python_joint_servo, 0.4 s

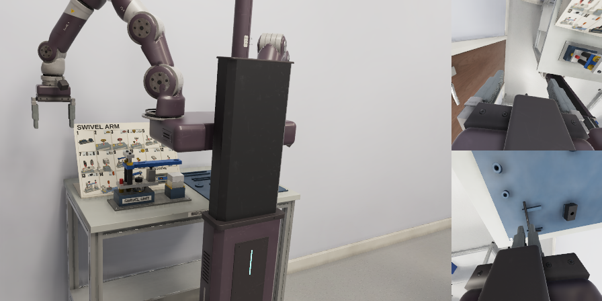R joints 48 32 62 86 -2 -6 -136, 261 -408 69, 7 -8 -99, 100 1 7, 10. L joints 54 21 10 115 -1 34 -53, 268 474 313, 0 1 -100, 0 -100 -1, 94. Torso joints 856. Base. Camera -1060 650 551, 83 -52 -23, -51 -86 7
right.servo_j([0.832, 0.559, 1.086, 1.501, -0.032, -0.110, -2.374])
right.gripper.move(0.010)
left.servo_j([0.939, 0.371, 0.168, 1.999, -0.009, 0.598, -0.932])
left.gripper.move(0.094)
torso.move(0.856)
base.move(0.000, 0.000, 0.000)

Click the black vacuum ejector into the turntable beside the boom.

right.servo_j([0.832, 0.613, 1.001, 1.469, -0.039, 0.057, -2.368])
left.servo_j([0.939, 0.370, 0.170, 1.997, -0.009, 0.600, -0.932])
